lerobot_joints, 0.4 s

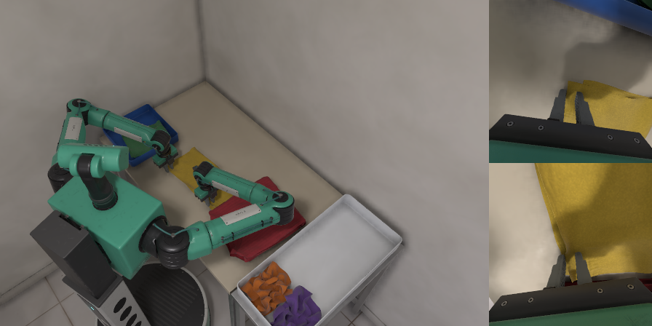R joints 83 33 -102 120 -103 83 13, 436 -104 14, -1 -6 -100, 97 -23 0, 18. L joints 82 45 -101 118 -105 77 -26, 486 170 13, 4 -1 -100, 98 -20 4, 17. Torso joints 606. Base. Camera -299 -758 1543, 52 33 -79, 54 -84 0
{"right_j1.pos": 82.7, "right_j2.pos": 33.3, "right_j3.pos": -102.5, "right_j4.pos": 120.5, "right_j5.pos": -103.3, "right_j6.pos": 82.8, "right_j7.pos": 12.7, "right_grip.pos": 16, "left_j1.pos": 81.9, "left_j2.pos": 44.7, "left_j3.pos": -100.7, "left_j4.pos": 118.2, "left_j5.pos": -105.2, "left_j6.pos": 77.3, "left_j7.pos": -26.0, "left_grip.pos": 15, "t1.pos": 606.2, "forward.pos": 0.0, "left.pos": 0.0, "turn_left.pos": 0.0}

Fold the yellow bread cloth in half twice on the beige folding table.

{"right_j1.pos": 82.6, "right_j2.pos": 33.2, "right_j3.pos": -102.6, "right_j4.pos": 119.5, "right_j5.pos": -103.0, "right_j6.pos": 82.8, "right_j7.pos": 11.7, "right_grip.pos": 12, "left_j1.pos": 81.7, "left_j2.pos": 44.6, "left_j3.pos": -100.7, "left_j4.pos": 117.9, "left_j5.pos": -106.1, "left_j6.pos": 76.8, "left_j7.pos": -26.0, "left_grip.pos": 10, "t1.pos": 605.8, "forward.pos": 0.0, "left.pos": 0.0, "turn_left.pos": 0.0}
